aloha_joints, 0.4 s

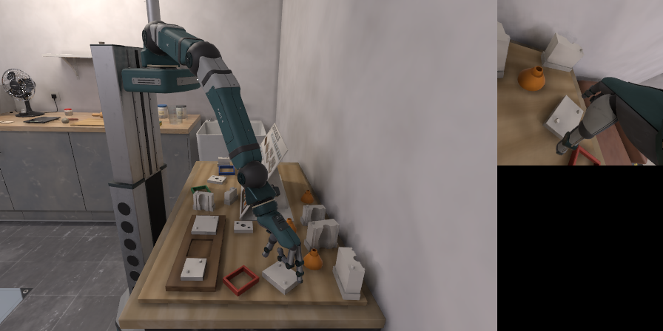R joints 39 96 49 -2 -5, 594 -421 61, -3 -4 -100, 82 -57 0, 69, tips 15 -11 123, 15 104 124, 6 43 74. Torso joints 980. Base. Camera 626 -952 528, -21 91 -36, 97 24 2
[0.685, 1.683, 0.847, -0.034, -0.091, 0.72, 0.015, -0.011, 0.123, 0.015, 0.104, 0.124, 0.006, 0.043, 0.074, 0.980, 0.000, 0.000, 0.000]

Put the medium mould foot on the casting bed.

[0.683, 1.776, 0.724, -0.004, -0.089, 0.72, 0.015, -0.010, 0.124, 0.015, 0.104, 0.125, 0.006, 0.043, 0.074, 0.980, 0.000, 0.000, 0.000]
